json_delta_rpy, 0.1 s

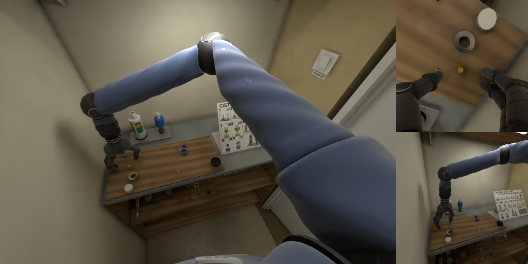R 641 260 889, 4 6 -100, -47 88 3, 76, tips 0 -50 177, 15 49 179, -15 49 178. Camera 138 -17 1539, 70 -14 -70, -19 -98 0

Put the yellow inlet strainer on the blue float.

{"arm": {"position": {"x": 0.0, "y": -0.6, "z": -3.9}, "grip": 0.43, "thumb": {"thumb_x": 0.0, "thumb_y": 9.2, "thumb_z": 0.0}, "index": {"index_x": 0.0, "index_y": -8.2, "index_z": 0.0}, "middle": {"middle_x": 0.0, "middle_y": -6.9, "middle_z": -0.1}}}
